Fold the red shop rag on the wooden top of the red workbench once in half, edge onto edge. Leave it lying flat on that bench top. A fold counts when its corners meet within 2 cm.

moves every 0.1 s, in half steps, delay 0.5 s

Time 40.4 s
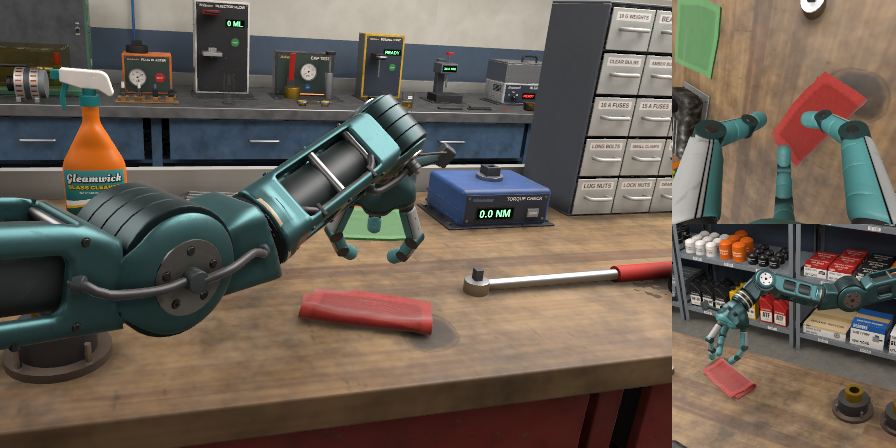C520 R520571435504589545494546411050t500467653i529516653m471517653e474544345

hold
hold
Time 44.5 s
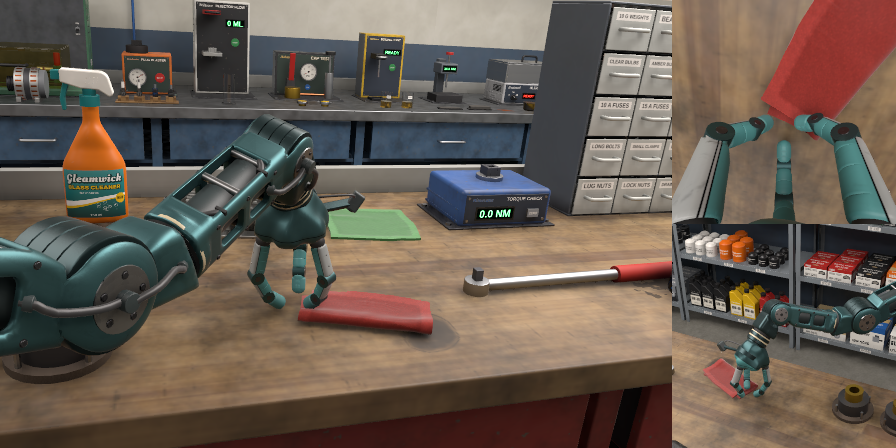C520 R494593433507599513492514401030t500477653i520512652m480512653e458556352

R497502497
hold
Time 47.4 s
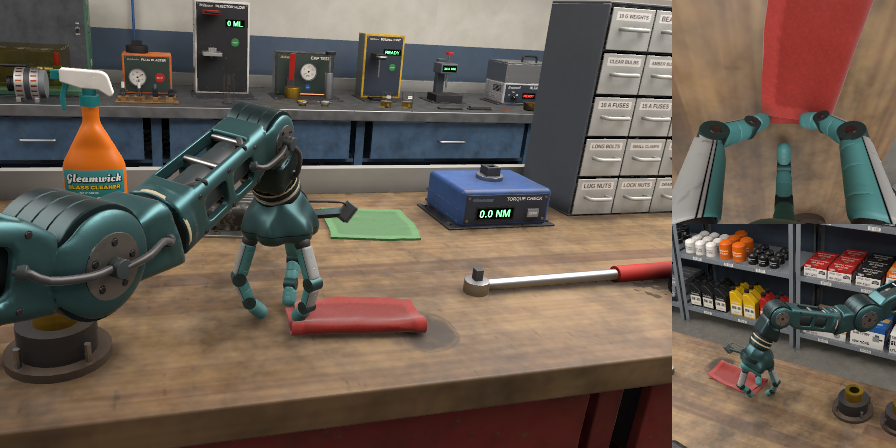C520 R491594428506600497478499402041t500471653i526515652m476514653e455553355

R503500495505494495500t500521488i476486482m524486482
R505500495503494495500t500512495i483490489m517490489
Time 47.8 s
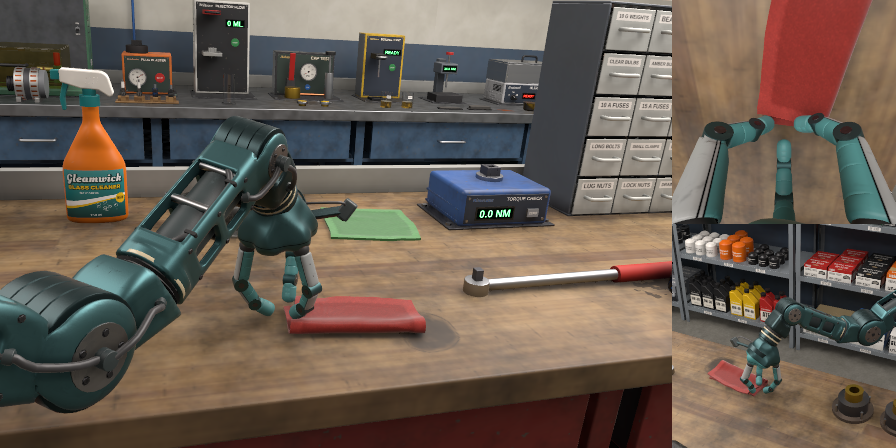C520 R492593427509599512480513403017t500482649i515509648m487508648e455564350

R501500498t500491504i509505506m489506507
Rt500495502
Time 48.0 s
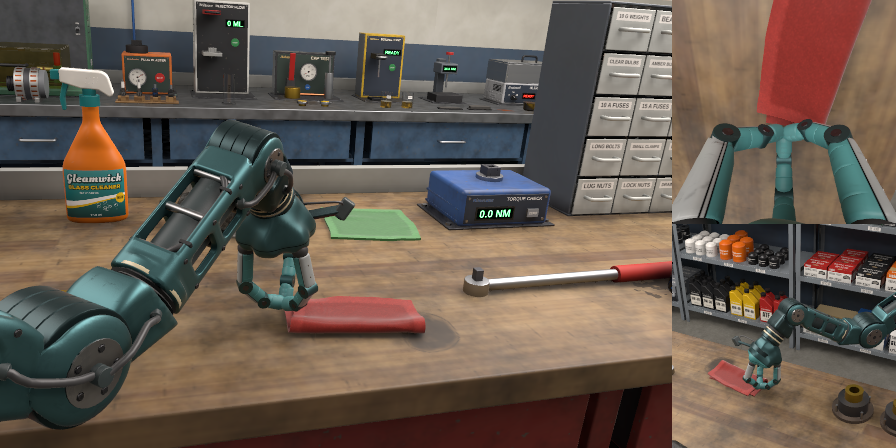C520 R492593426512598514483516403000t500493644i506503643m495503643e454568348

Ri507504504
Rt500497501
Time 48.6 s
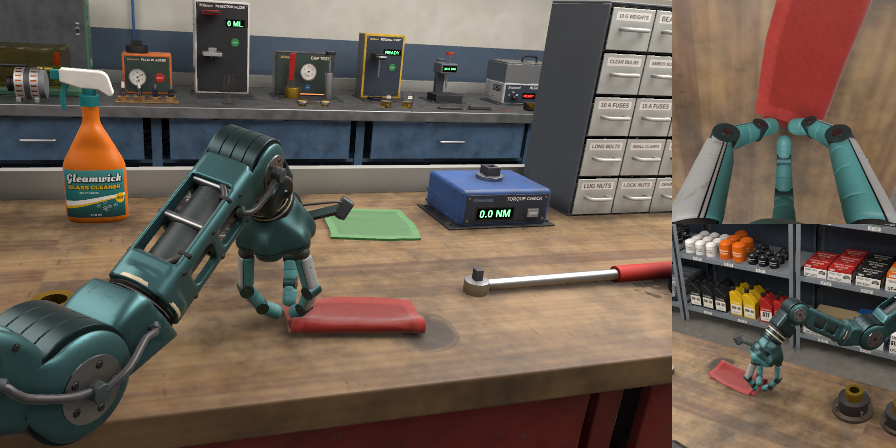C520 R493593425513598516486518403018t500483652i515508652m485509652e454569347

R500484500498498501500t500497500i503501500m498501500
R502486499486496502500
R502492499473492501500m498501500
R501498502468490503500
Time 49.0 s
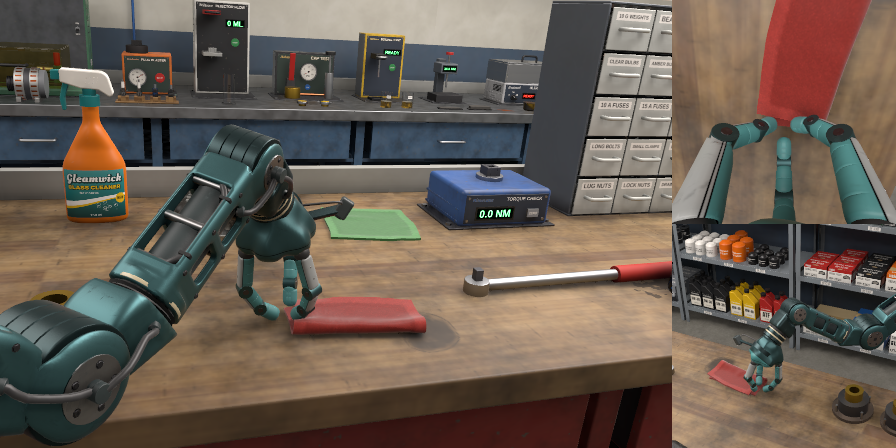C520 R493593425513598516486518403020t500482653i516509652m484509652e454569347

R499500504469490502500
R499502502476492503500
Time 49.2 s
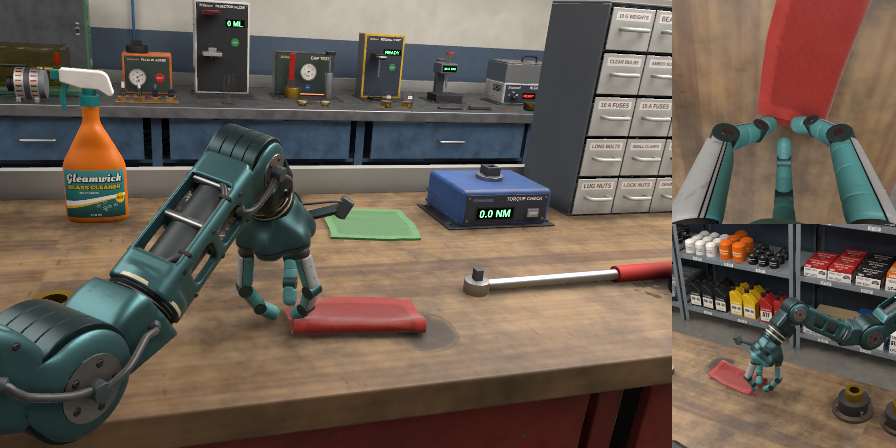C520 R493592425513598516486517403020t500482653i516509652m484509652e454568348

R498500501486494502500
R500500500494498502500
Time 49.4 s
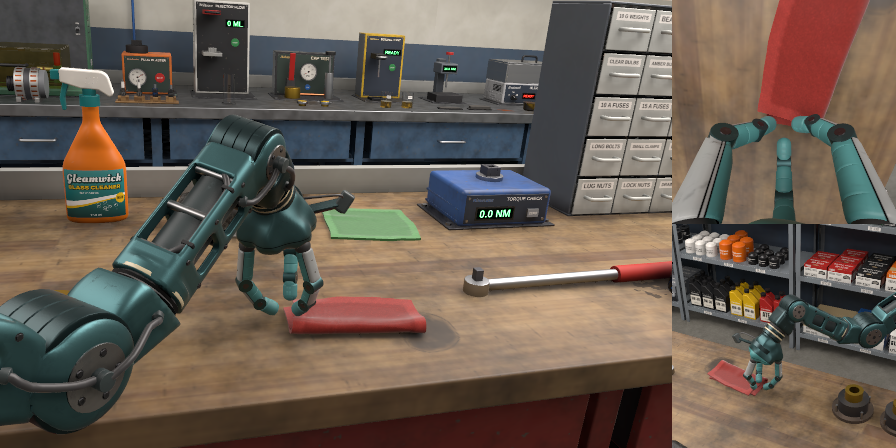C520 R493591425512599509488511401024t500479653i518510652m483510652e456562351

R502500499498500501500
hold
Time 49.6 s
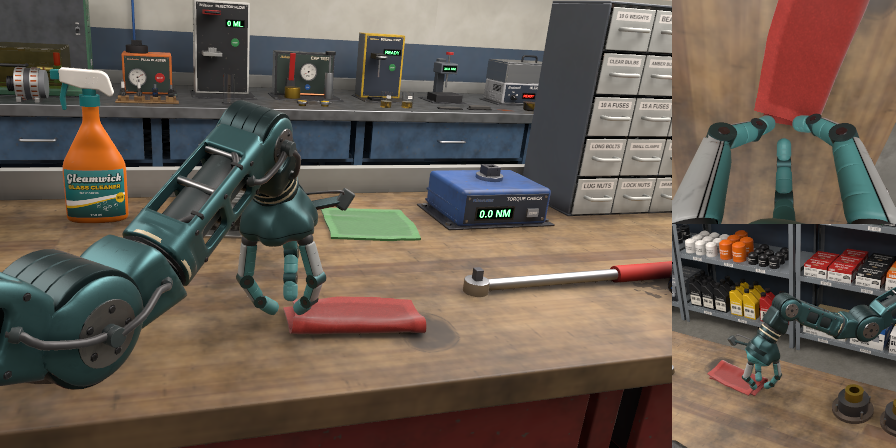C520 R493591425512599501491502400025t500479653i518511652m482510652e456558353

hold
R500508500
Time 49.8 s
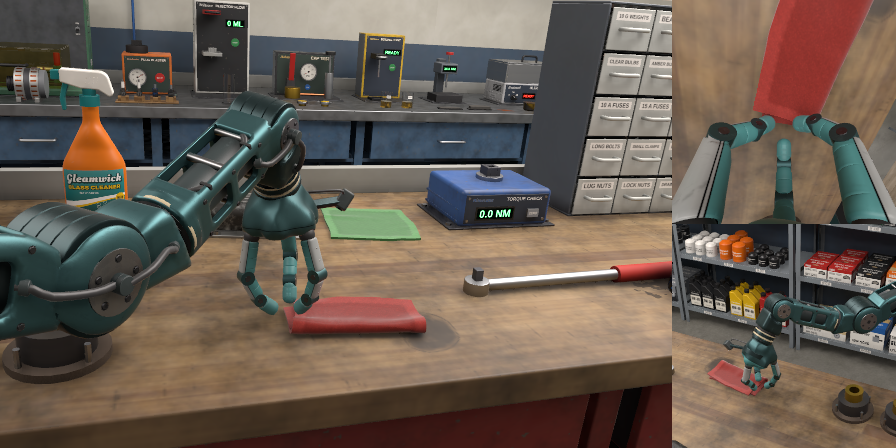C520 R493591425511599491494492401026t500479653i518511652m482510653e456550356

R500516500
R500516500
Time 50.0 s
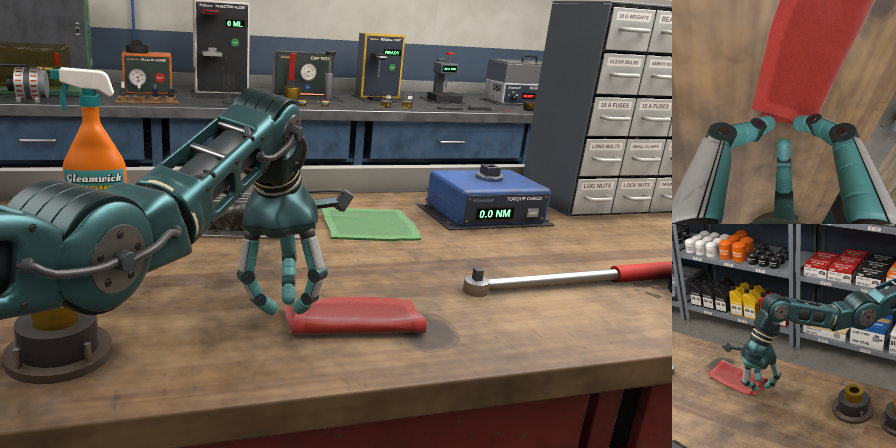C520 R493591425510599489495489401026t500479653i518511652m482510653e457547357

R500510500
hold
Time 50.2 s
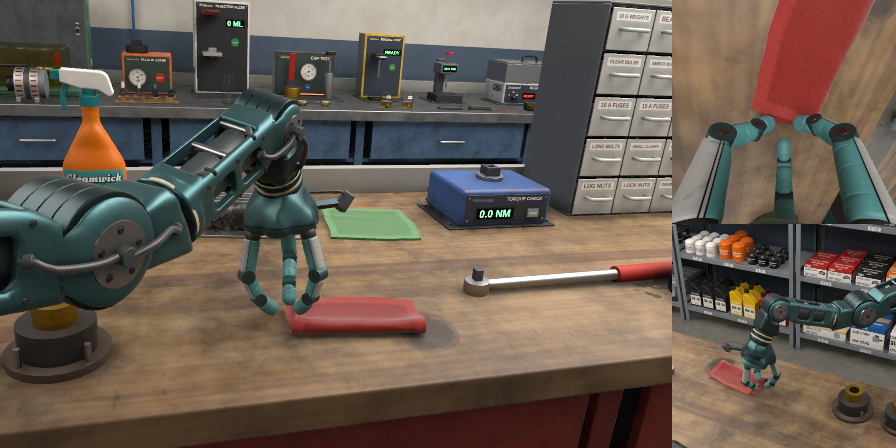C520 R493591425510599488495489401026t500479653i518511652m482510653e457547357

hold
hold
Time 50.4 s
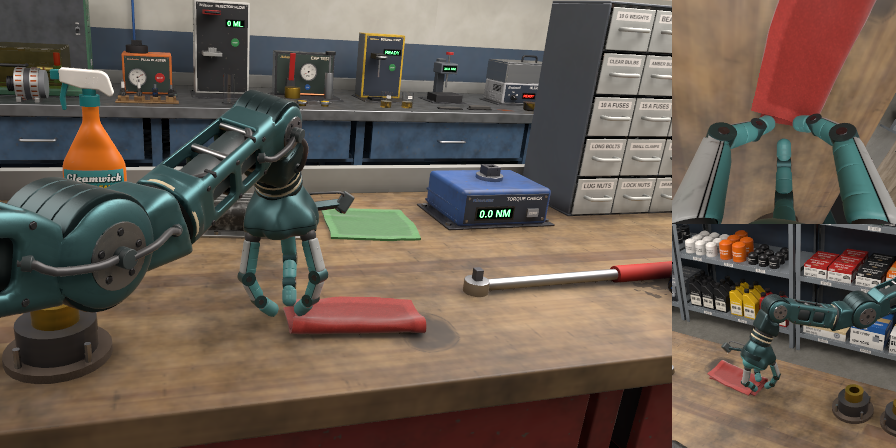C520 R493593425510599489495489401026t500479653i518511652m482510653e457548356

R497502497501508502500t500497500i502501500m497501500
R496500495501514502500t500496500
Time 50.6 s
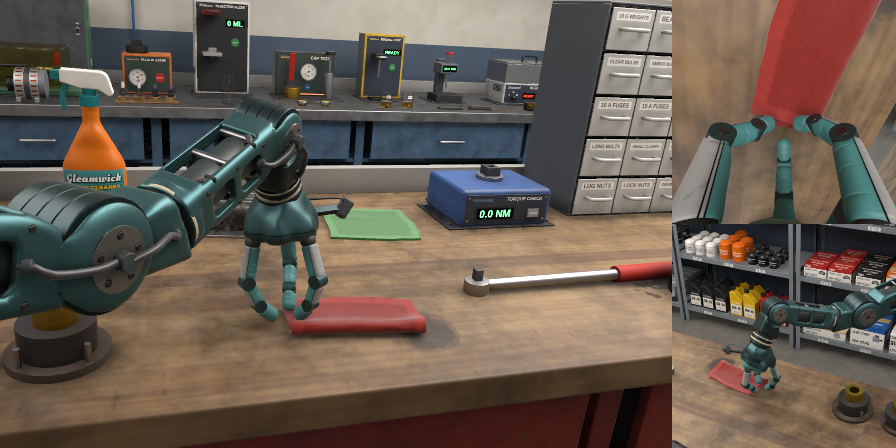C520 R493594425510599489495489401026t500479652i518511652m482510653e457548356

R496500495502516501500t500493500i504502500m496503500
R496500495502514501500t500494500i504503500
R498500494502510501500t500495500i503502500
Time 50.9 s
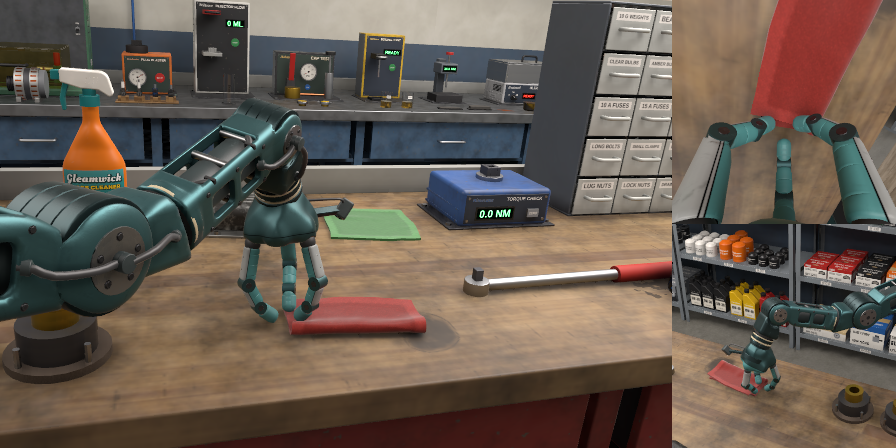C520 R493594425510599489495489401025t500479652i518511652m482510653e457548356

R499500498
hold
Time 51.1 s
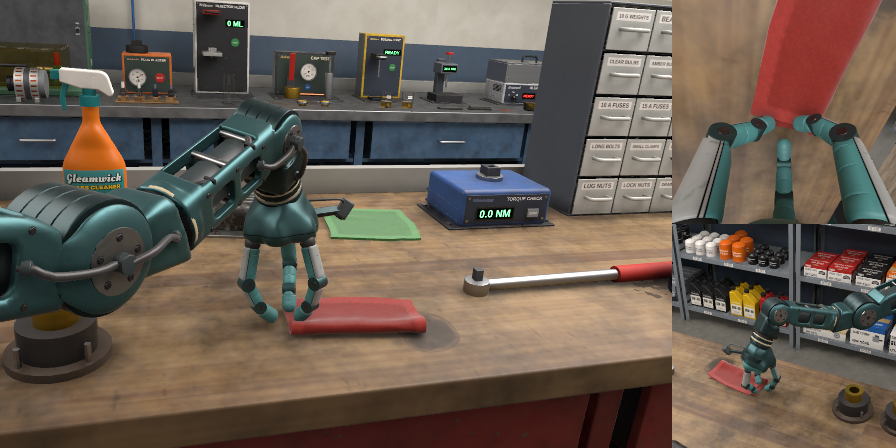C520 R492594425509599489491489401027t500478652i519511652m481511652e456549356

Rt500502500i496498499m504497499
R500500500501500502500t500507498i490494496m510494496
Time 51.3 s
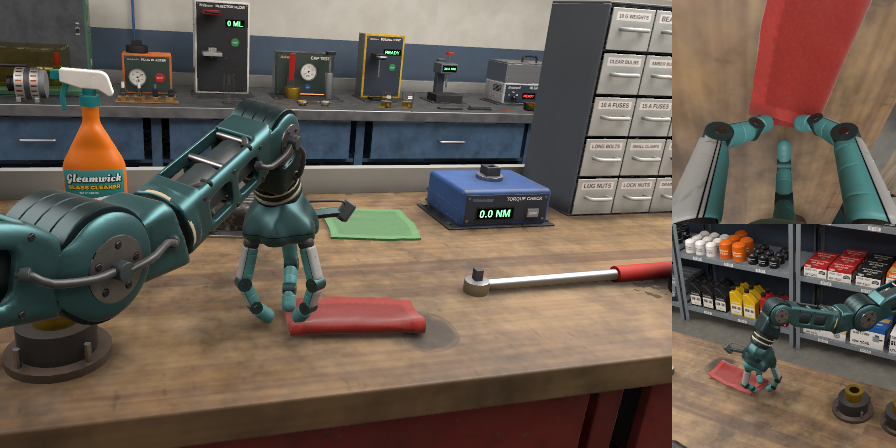C520 R492594424508599489486490401033t500474652i521512652m479512652e456551356

R502502499502500508500t500512496i485491493m516491492
R504502499506502513500t500511496i486492494m514492493
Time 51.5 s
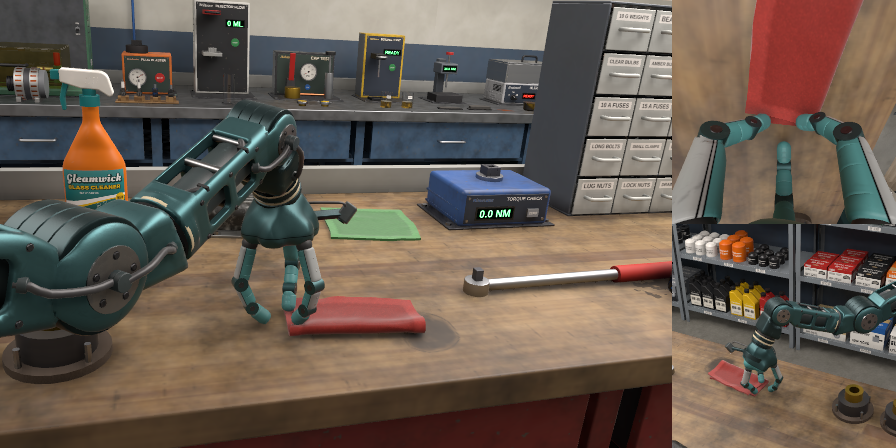C520 R492594424507599490483491402037t500472652i523513652m478513653e456552355

R501500498505504509500t500504499i496497498m504497498
R498500494503506503500t500495502i508504504m492505504
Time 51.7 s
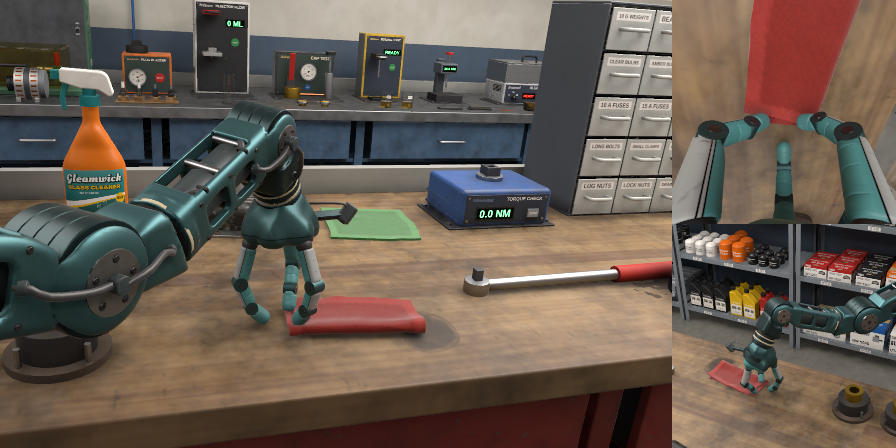C520 R492594424507599490483491402037t500472652i523513652m477513653e456552355

R496500493502506501500t500486504i518510506m481511507
R496500495502506501500t500487503i517510505
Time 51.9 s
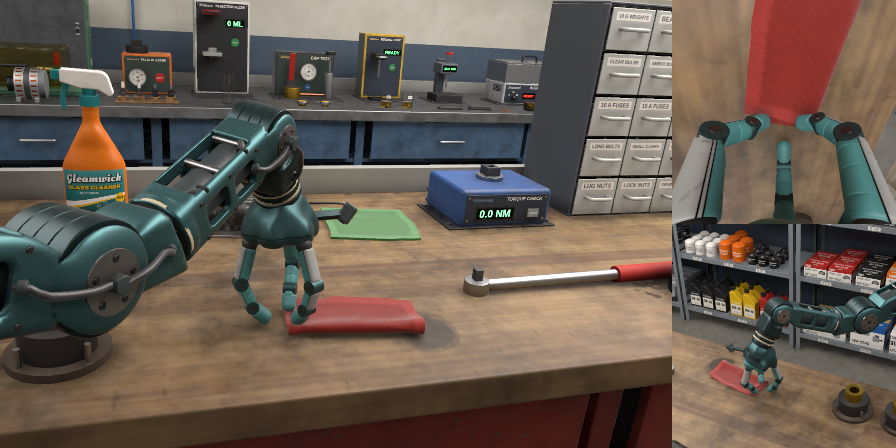C520 R492594424506599490483491402026t500476651i517510650m483510650e457552355

Ri512507503
Rt500495501i508505502m495503501
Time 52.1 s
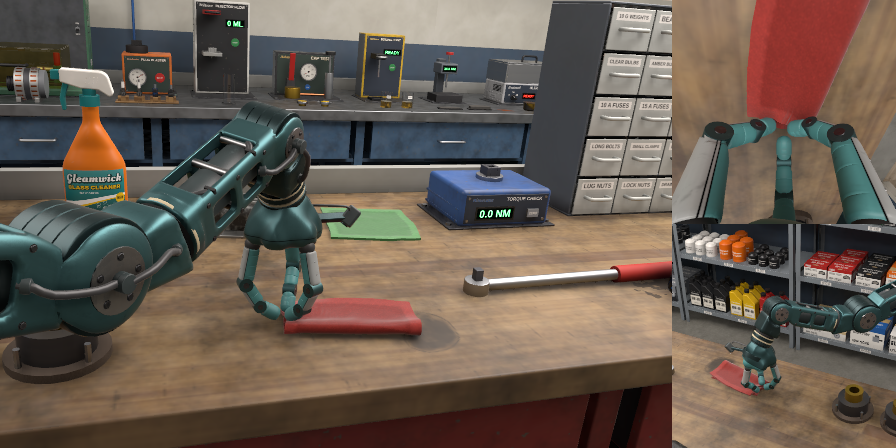C520 R492595424503600491483492402010t500482649i510506647m491505646e458551355

Ri506503501
Ri505503501
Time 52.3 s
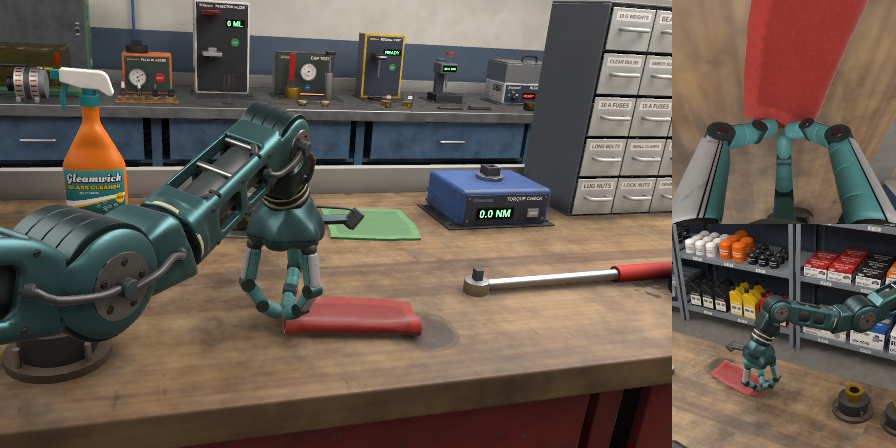C520 R492594423501600493480493402016t500480650i513507648m488507648e458554354

hold
Rt500498501
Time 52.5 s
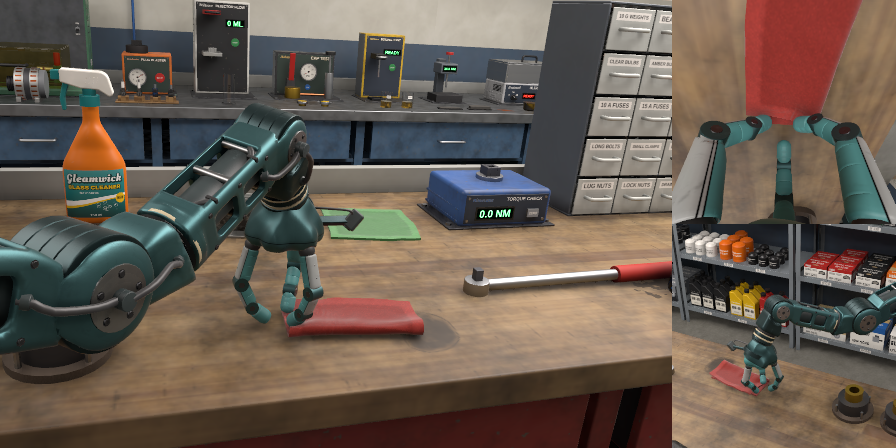C520 R491594423500600494478494403038t500471652i523513651m476514652e457555353

hold
R500496500t500498501i501501501
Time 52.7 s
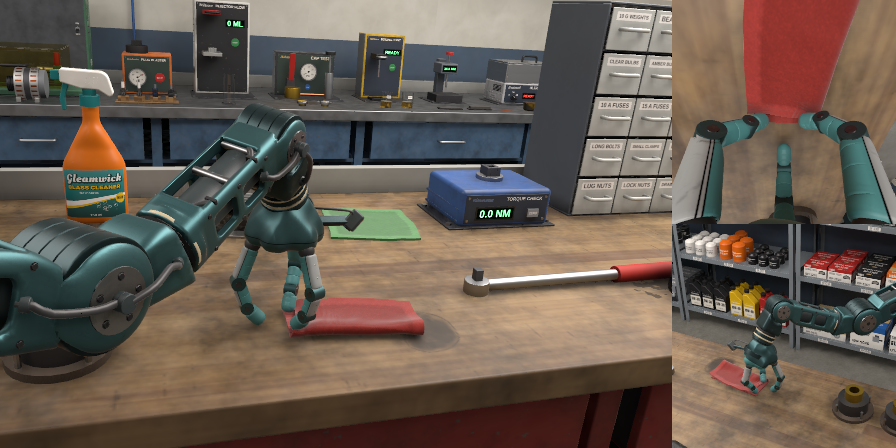C520 R491594423500600494478494403043t500470652i526515652m474515653e457555353

R500490500
R500476500i500500501
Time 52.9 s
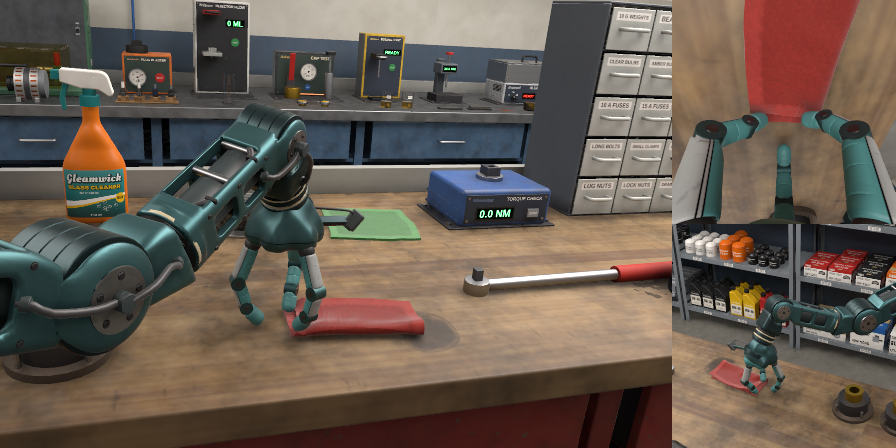C520 R491594423500600494478494403047t500469652i529517653m473515653e458555353

R502462499t500497500i501500500m497502500
R504452499502498499500t500493499i505503499m492504500
R505448496502494499500t500490499i508505499m490506500
R515434494504490501500
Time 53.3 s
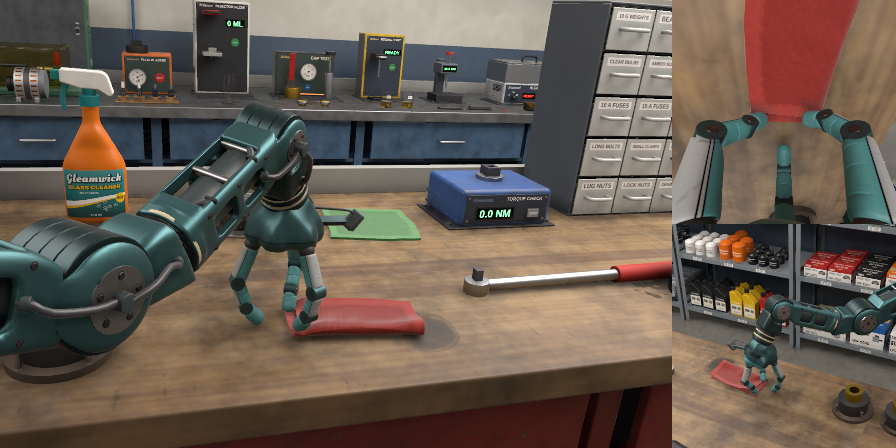C520 R491594423500600493478494403048t500468653i529517653m473515653e458554354

R527422492504488501500
R546422487506488500500
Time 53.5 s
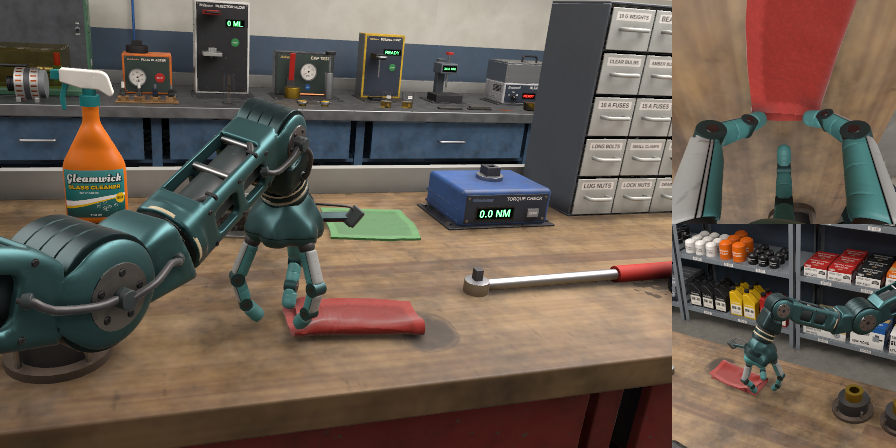C520 R491591423500600494478494403049t500467653i530517653m473515653e458552354

R559436481506488500500
R555460482504490501500
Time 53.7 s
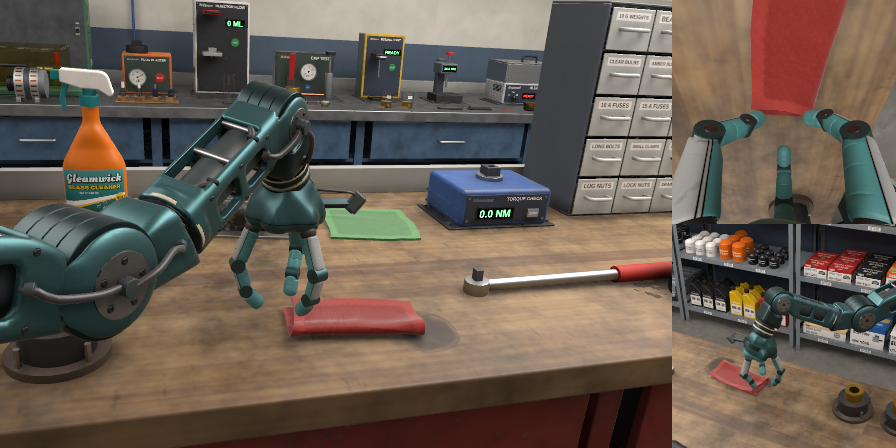C520 R492587423500600494479494402053t500465653i531518653m471517653e458551354

R540476487502492501500
R523490494
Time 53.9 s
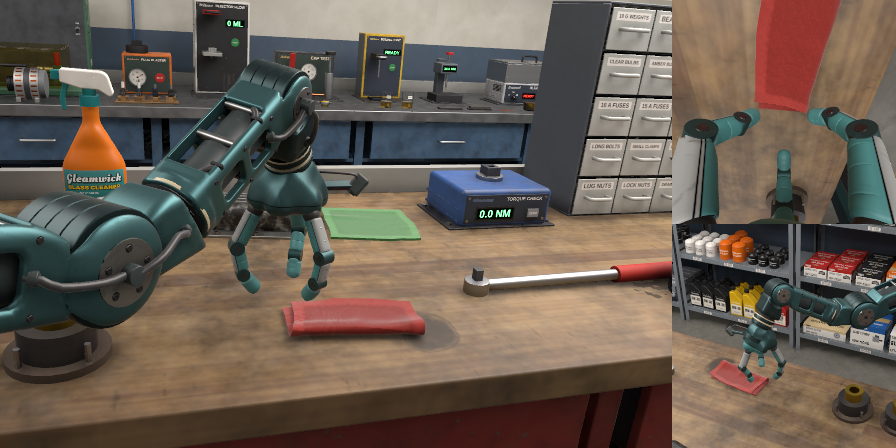C520 R494578422500600496483496401068t500458652i537521653m464521653e461545355

R512494497502498499500
hold
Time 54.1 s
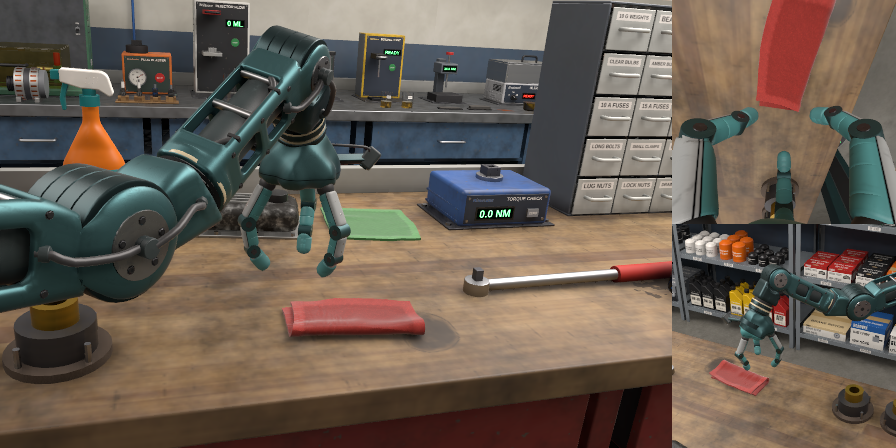C520 R499571421501600498488498401070t500457652i538522653m463521653e466540353

R500500500
hold
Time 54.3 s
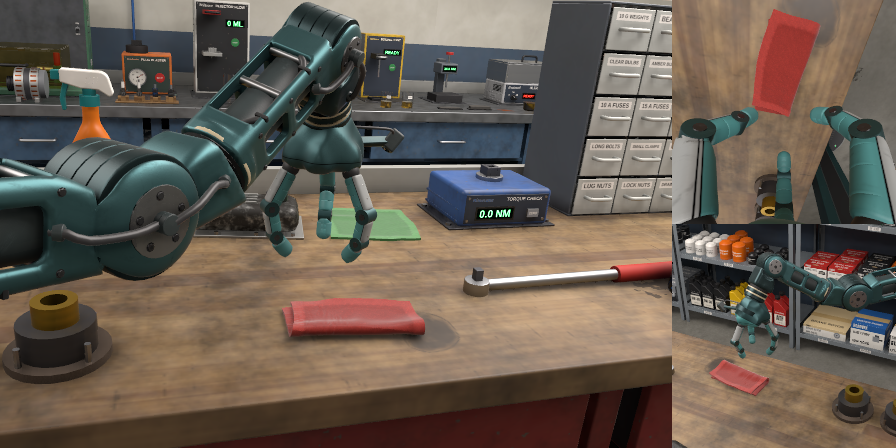C520 R503567419500600499491499400070t500457652i538522653m463521653e468537353

hold
hold
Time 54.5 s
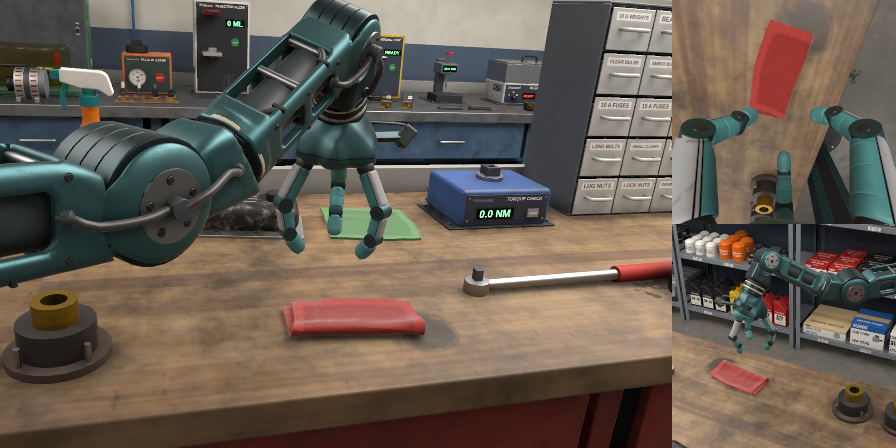C520 R507566418500600500493500400070t500457652i538522653m463521653e470534352

hold
hold
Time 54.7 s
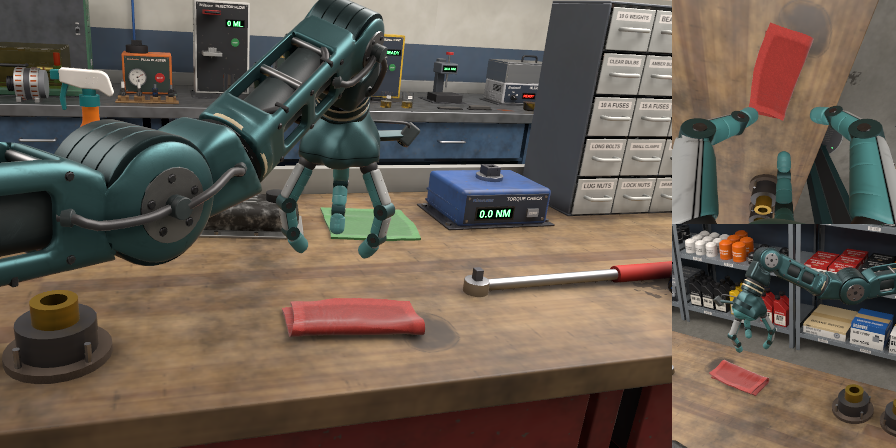C520 R507566418500600501493501400070t500457652i538522653m463521653e470535351

hold
hold
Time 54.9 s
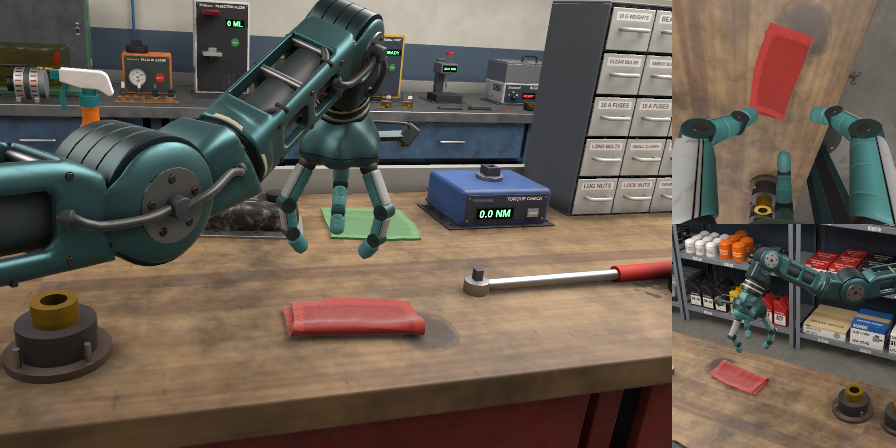C520 R507566418500600500493500400070t500457652i538522653m463521653e470535352

hold
hold
